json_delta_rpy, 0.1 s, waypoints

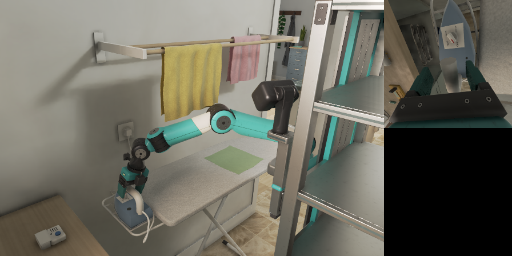R 600 466 979, 18 21 -96, 2 -98 -21, 70. Camera -253 935 1627, 68 -63 -37, -68 -74 2

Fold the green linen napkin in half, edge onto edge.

{"arm": {"position": {"x": -13.6, "y": -14.6, "z": 30.0}, "rotation": {"roll": 0.0, "pitch": -0.4, "yaw": -0.5}}}
